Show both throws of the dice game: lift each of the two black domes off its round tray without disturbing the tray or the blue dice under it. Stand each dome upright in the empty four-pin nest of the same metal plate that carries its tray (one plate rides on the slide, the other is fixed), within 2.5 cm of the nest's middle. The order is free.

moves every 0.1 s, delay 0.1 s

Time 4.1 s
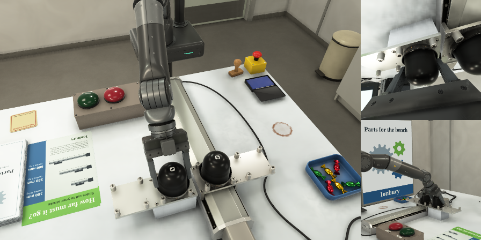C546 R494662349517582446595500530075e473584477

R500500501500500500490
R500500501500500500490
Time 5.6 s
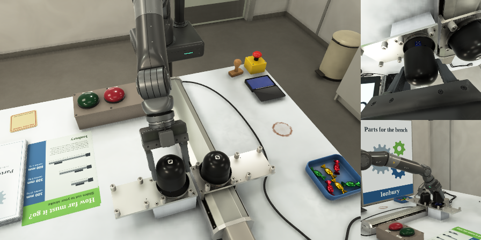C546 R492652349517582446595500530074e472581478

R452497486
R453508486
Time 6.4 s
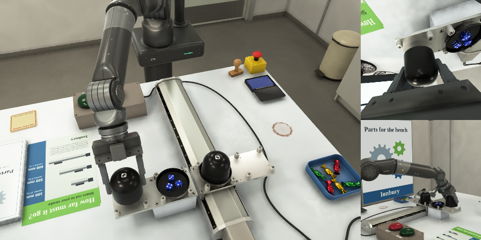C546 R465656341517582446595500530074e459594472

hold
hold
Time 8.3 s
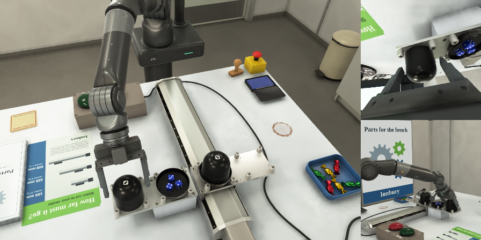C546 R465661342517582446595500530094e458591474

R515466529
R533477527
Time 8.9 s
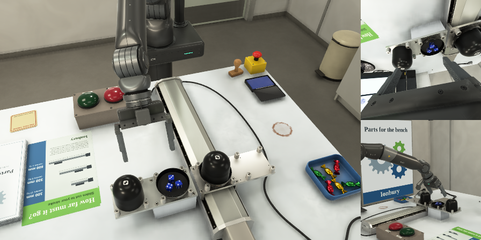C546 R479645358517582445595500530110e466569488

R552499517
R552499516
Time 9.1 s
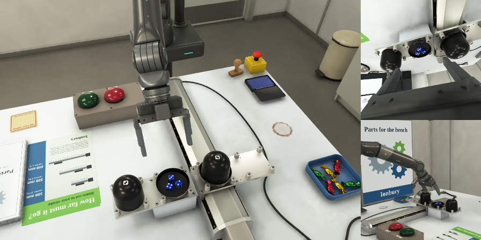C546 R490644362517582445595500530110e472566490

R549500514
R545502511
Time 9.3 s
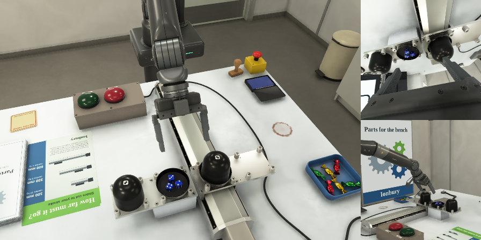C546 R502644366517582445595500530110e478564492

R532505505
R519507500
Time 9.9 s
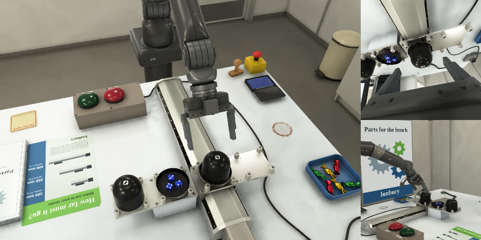C546 R520646369517582446595500530110e487565493

R501506496
R503513492
R505520488
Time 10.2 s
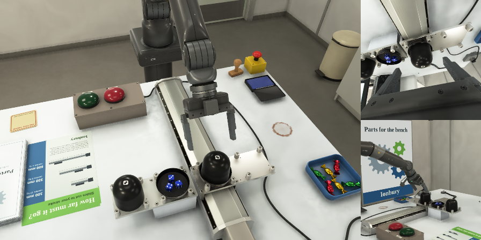C546 R520647368517582446595500530110e487566492

R505523484499500500485
R505524484
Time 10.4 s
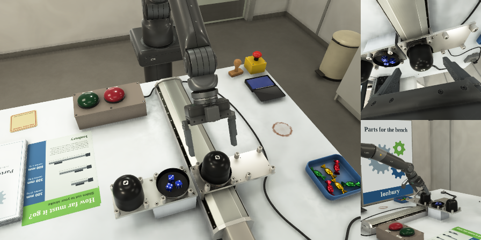C546 R521650367517582446595500530110e488569489

R504519487500500500460
R503514490500500500460
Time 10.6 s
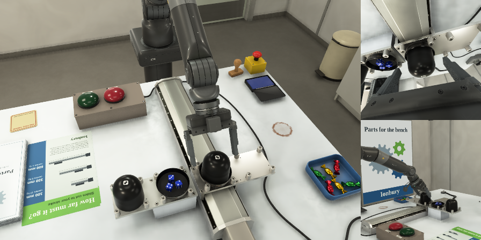C546 R522657362517582445595500530110e489574486

R501510493500500500460
R501504497500500500460
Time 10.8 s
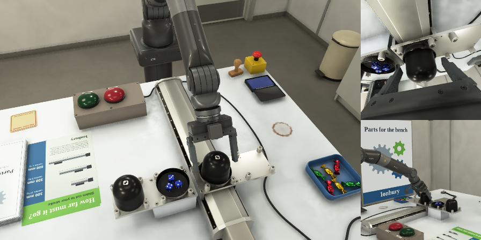C546 R523660360517582446595500530098e490577483

R500501499500500500461
hold
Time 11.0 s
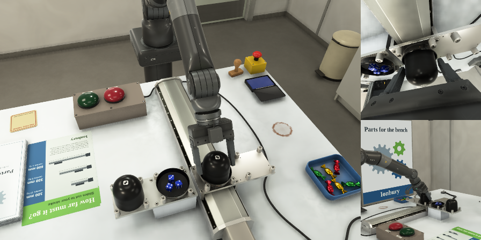C546 R523661359517582446595500530084e490578482

R499500500500500500490
R500500500500500500490
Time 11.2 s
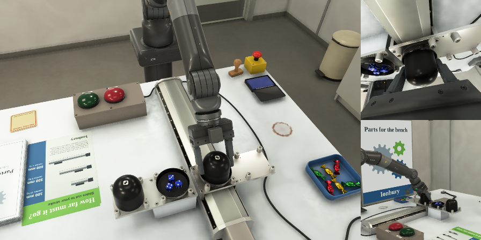C546 R523662359517582446595500530075e490578482

R500500500500500500490
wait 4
R500495500
R500490500
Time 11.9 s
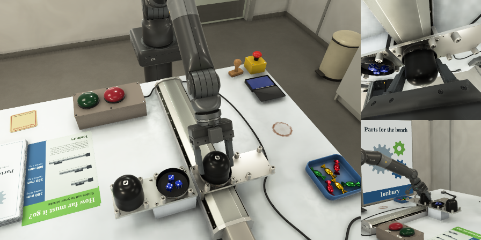C546 R523662359517582446595500530075e490578482

R500482500
R502476501
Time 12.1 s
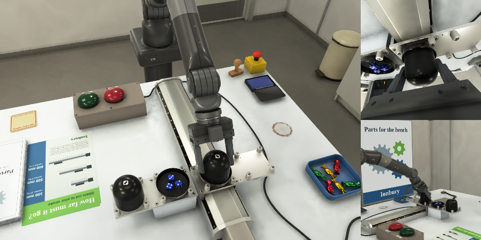C546 R523660359517582446595500530075e490578483

R515473504
R530475509
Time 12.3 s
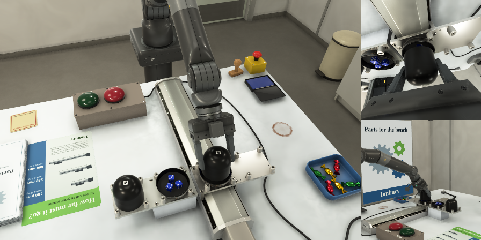C546 R523655359517582446595500530075e490576484

R543486513
R549497515
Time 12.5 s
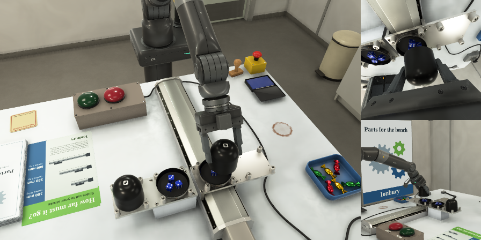C546 R527650360517582446595500530075e493574486

R548507515
R541512514
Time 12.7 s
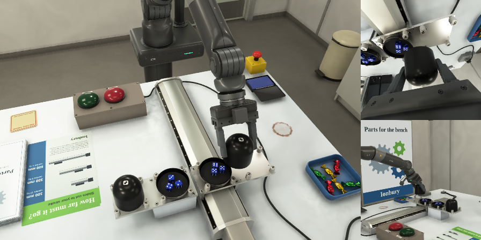C546 R540648364517582446595500530075e499574488

R525516509
R511516504
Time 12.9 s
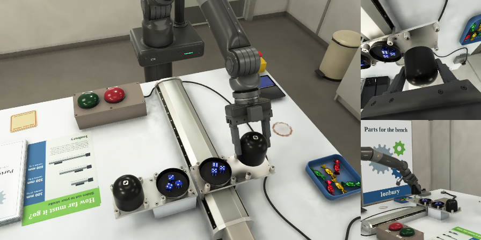C546 R549651367517582446595500530075e505575489

R503510501
R501503500
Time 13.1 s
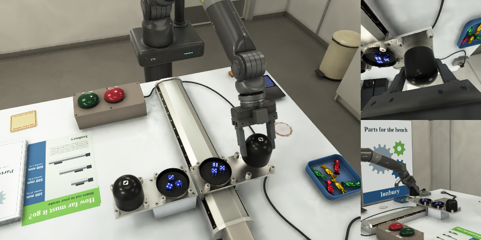C546 R552655368517582446595500530075e507576489

hold
hold
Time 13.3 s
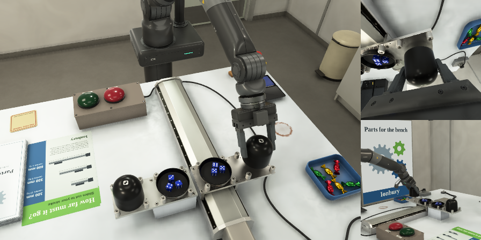C546 R552655368517582446595500530075e507577489

R499505500
R499511499
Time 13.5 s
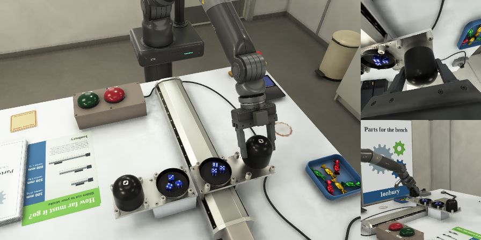C546 R552656368517582446595500530075e507577489

R500515499
R500515500
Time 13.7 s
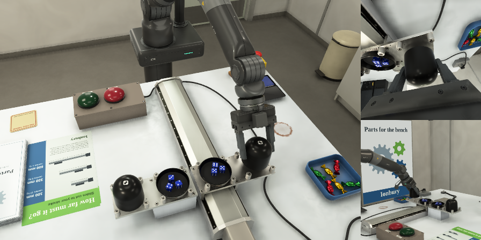C546 R552658368517582446595500530075e507578489

R500511500
R500507500499500500520
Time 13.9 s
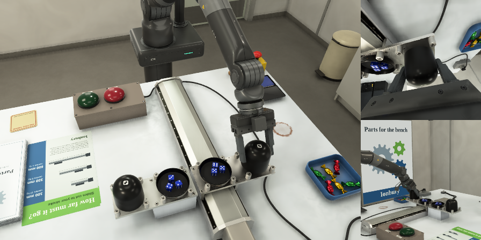C546 R552660368517582446595500530075e508579488

hold
R500501500
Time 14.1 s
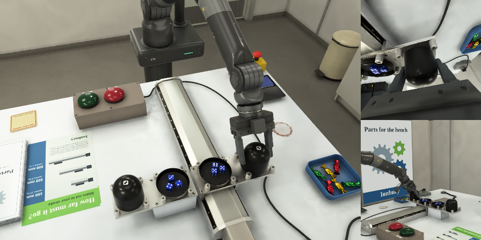C546 R552663368517582446595500530075e508579488

hold
hold
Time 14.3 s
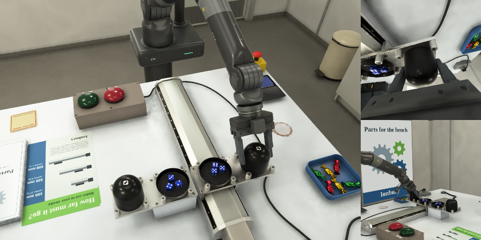C546 R552663368517582445595500530075e508579488

hold
hold
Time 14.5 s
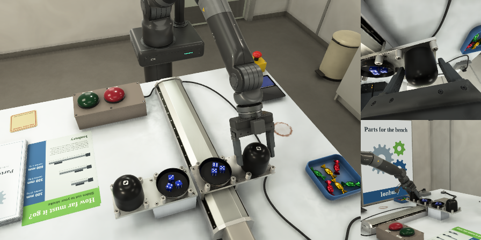C546 R552663368517582445595500530092e508579488

hold
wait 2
R498490506500500500515
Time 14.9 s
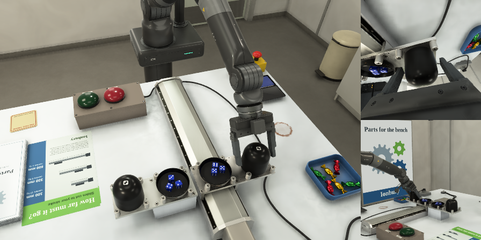C546 R552663368517582445595501530095e508579488

R496479513
R494466520
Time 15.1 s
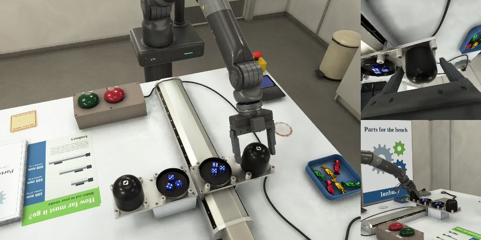C546 R552660370517582445595501530095e508578488

R493459523501500500500
R494452521
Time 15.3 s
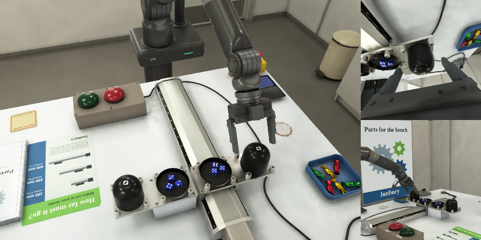C546 R550653374517582445595500530108e506572493

R496454516
R498464511
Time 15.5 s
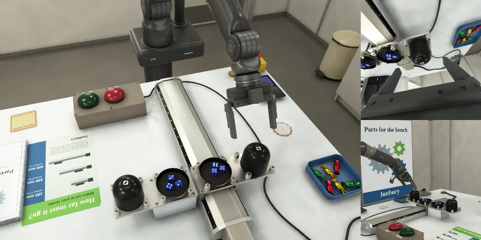C546 R549645378517582445595500530110e504565498

R498477506
R499489502
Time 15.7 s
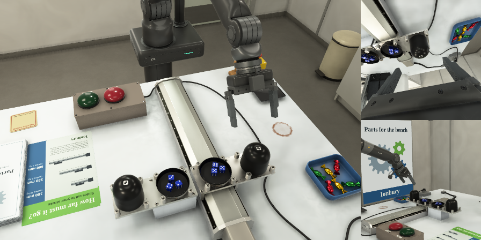C546 R548637380517582445595500530110e502561502

hold
R501500500
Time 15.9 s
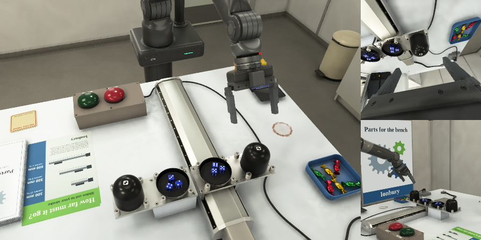C546 R548634381517582446595500530110e502560503

hold
hold
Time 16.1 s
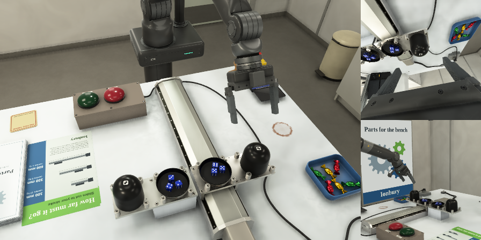C546 R548634381517582446595500530110e502560503

hold
hold
